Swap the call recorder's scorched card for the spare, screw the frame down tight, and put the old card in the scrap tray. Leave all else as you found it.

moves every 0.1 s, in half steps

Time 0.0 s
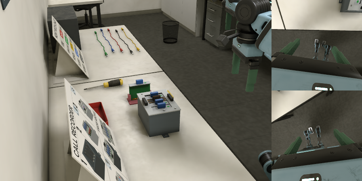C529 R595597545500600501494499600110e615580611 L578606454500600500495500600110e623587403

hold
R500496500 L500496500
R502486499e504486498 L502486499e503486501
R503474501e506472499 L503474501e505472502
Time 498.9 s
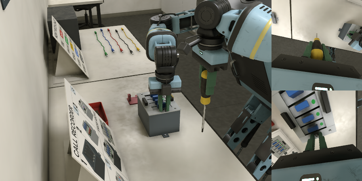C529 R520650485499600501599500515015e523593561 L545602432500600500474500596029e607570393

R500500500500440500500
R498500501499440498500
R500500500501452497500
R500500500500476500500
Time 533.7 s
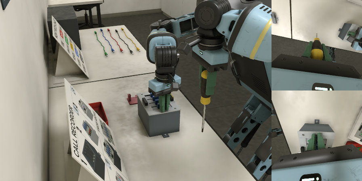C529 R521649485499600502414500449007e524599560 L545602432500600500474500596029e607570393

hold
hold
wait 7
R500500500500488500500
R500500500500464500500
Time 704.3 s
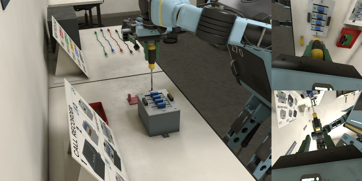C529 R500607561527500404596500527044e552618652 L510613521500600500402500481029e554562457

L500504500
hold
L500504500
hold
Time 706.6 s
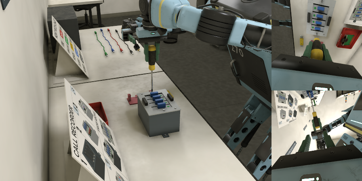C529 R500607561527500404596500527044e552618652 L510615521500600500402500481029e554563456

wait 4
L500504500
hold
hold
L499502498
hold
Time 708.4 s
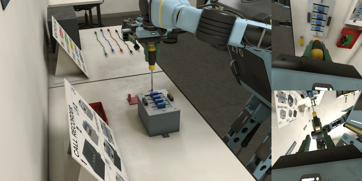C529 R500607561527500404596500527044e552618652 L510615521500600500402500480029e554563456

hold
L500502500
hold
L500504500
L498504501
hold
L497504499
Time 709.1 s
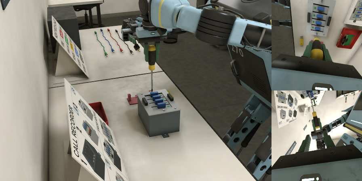C529 R500607561527500404596500527044e552618652 L510615521500600500402500481029e554563457

hold
hold
L500504500
hold
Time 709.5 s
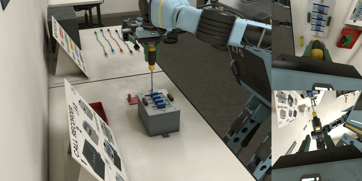C529 R500607561527500404596500527044e552618652 L510615521500600500402500481029e554563456

L500502500
hold
L500504500
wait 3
L500498500
hold
L500496500
L497494499502500499500
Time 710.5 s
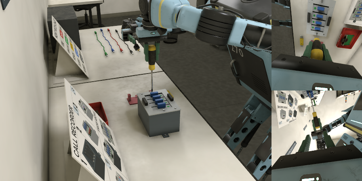C529 R500607561527500404596500527044e552618652 L510614521500600500402500481029e554563456

L497494499
L499498498
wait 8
L500498500
L500496500
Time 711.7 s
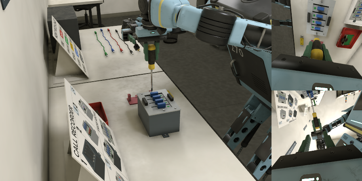C529 R500607561527500404596500527044e552618652 L510614520500600501402501481029e554562456

L500494500
L500494500
L500494500
hold
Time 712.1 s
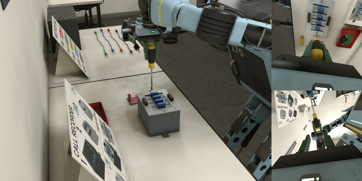C529 R500607561527500404596500527044e552618652 L510612521500600501402501481029e554562456

hold
hold
L502500499500484500500
L502500499500454500500
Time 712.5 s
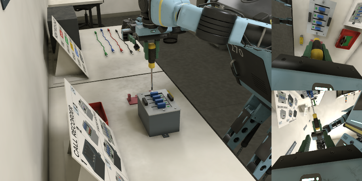C529 R500607561527500404596500527044e552618652 L510612520500600501404501471029e554562456

L499500498500434500500
L500500500500430500500
L500500500500430500500
L499500498500430500500
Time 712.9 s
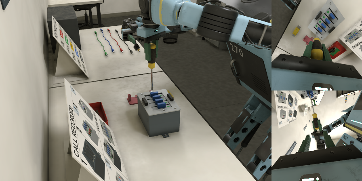C529 R500607561527500404596500527044e552618652 L510612520500600501433501426029e555560456

L499498498500430500500
L500498500500430500500
L502500504498428501500
L501500502498428501500e506480508
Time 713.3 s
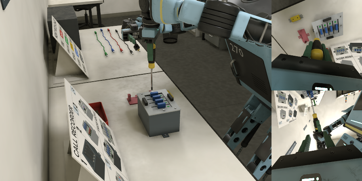C529 R500607561527500404596500527044e552618652 L510612520499600500474500403029e555558457

L502500499500430500500
L501500497502428499500
L499500498500444500500
L498498501500474500500
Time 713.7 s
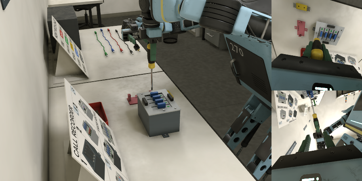C529 R500608561527500404596500527044e552618652 L510612520499600500525500403029e556554458

hold
hold
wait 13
L501502502
L501504502
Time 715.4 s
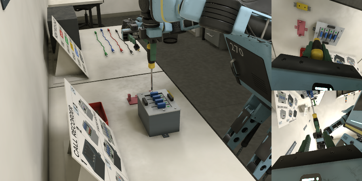C529 R500607561527500404596500527044e552618652 L510612520500600500526500403029e556554458

L500506500
L500506500
L500506500
L502506499
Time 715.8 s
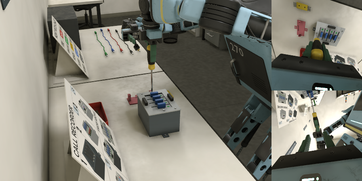C529 R500607561527500404596500527044e552618652 L510614520499600500526500403029e556555458

L502504499
L500504500
L500506500
L500508500
hold
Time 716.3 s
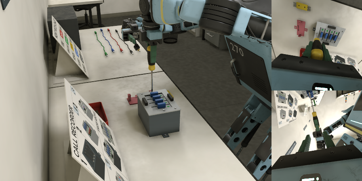C529 R500607561527500404596500527044e552618652 L511615520499600500526501403029e556555458

L498500501
hold
hold
hold
hold
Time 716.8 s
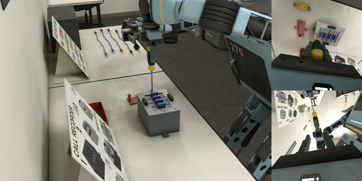C529 R500607561527500404596500527044e552618652 L510615520500600500526500403029e556555458

L502500499
hold
L500500500
hold
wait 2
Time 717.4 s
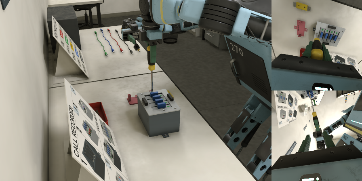C529 R500607561527500404596500527044e552618652 L511615520499600500526500403029e556555458

L500502500
hold
L500504500
L500504500500504500500
L500504500500510500500
L500504500500514500500
L500504500500516500500
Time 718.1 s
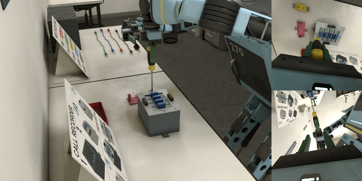C529 R500607561527500404596500527044e552618652 L511615520499600500520500402029e556556458

L500504500500516500500
L500504500500516500500
L498504501499516498500
L498504501499516498500
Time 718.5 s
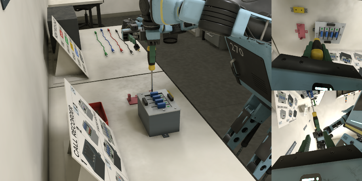C529 R500607561527500404596500527044e552618652 L510615520500600500508500400029e556556458

L500504500500516500500
L500504500500516500500
L499504498502516499500
L500504500500516500500
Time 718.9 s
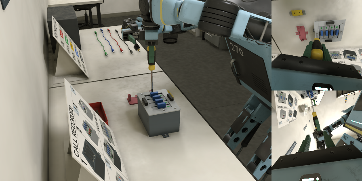C529 R500607561527500404596500527044e552618652 L510615520500600500497500400029e555557457

L500504500500516500500
L500504500500518500500
L500504500500518500500
L500502500500516500500
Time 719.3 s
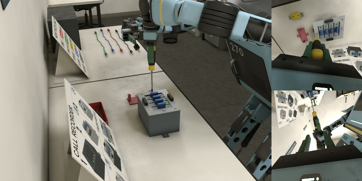C529 R500607561527500404596500527044e552618652 L510615520500600500484500401029e555558457

L500502500500516500500
L500502500500516500500
L500504500500516500500
L499504498502516499500
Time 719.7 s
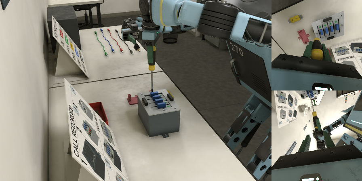C529 R500607561527500404596500527044e552618652 L510615520500600500473500404029e555559457

L499504498502516499500
L500504500500516500500
L500500500500498500500
hold
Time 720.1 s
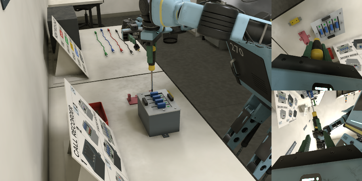C529 R500607561527500404596500527044e552618652 L510615520500600501463501407029e555559456

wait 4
L500502500
L500504500
hold
hold
L500506500
hold
hold
L500504500
hold
hold
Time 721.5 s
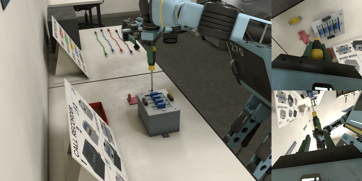C529 R500607561527500404596500527044e552618652 L510615520500600501466501406029e555559456

hold
L500506500
L500508500
L500510500
L500512500
L500512500500502500500
L500512500500512500500
L500514500500526500500
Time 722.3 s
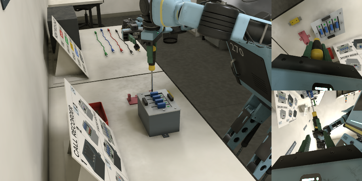C529 R500607561527500404596500527044e552618652 L510615520499600501461500408029e555559456

L500512500500534500500
L496512502499538498500
L496512502499538498500
L500512500500538500500
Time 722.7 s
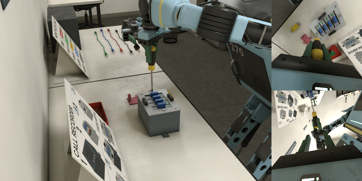C529 R500607561527500404596500527044e552618652 L510615520500600500439500421029e554561457

L501512497503538501500
L499512498502536499500
L500512500500530500500
L500514500500522500500
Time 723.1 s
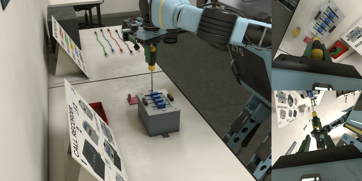C529 R500607561527500404596500527044e552618652 L510615520500600501423501436029e554562456

L500512500500518500500
L500512500500516500500
L500512500500516500500
L500514500500516500500
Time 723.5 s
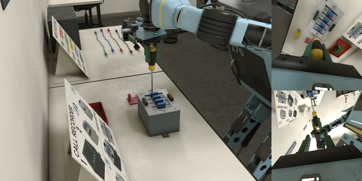C529 R500607561527500404596500527044e552618652 L510615520500600502418501443029e554562455

L500514500500516500500
L500512500500516500500
L498512501499516498500
L498514501499516498500
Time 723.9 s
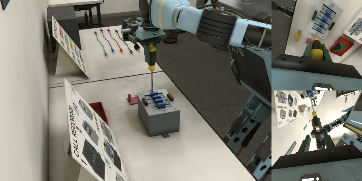C529 R500607561527500404596500527044e552618652 L510615520500600501413501451029e554563455

L500512500500516500500
L500514500500516500500
L500512500500516500500
L500514500500516500500
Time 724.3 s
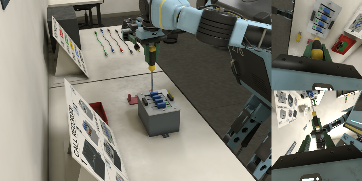C529 R500607561527500404596500527044e552618652 L510615520500600501409501458029e554563455

L500512500500516500500
L500514500500516500500
L500512500500518500500
L500514500500518500500
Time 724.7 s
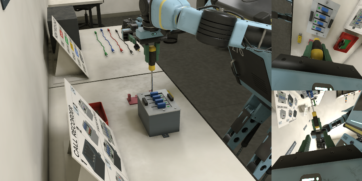C529 R500607561527500404596500527044e552618652 L510615520500600502406500465029e554563455

L500512500500516500500
L500514500500516500500
L500512500500518500500
L500514500500518500500
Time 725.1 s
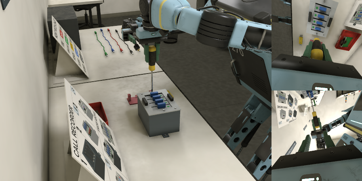C529 R500607561527500404596500527044e552618652 L510615520500600502403500474029e554564455

L498514501499518498500
L498512501499518498500
L500512500500518500500
L500514500500518500500
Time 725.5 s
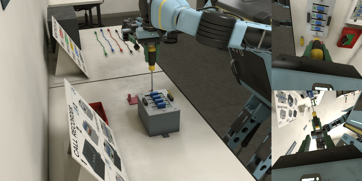C529 R500607561527500404596500527044e552618652 L510615520500600502401500483029e554564455

L500514500500518500500
L500512500500518500500
L500512500500518500500
L500512500500518500500
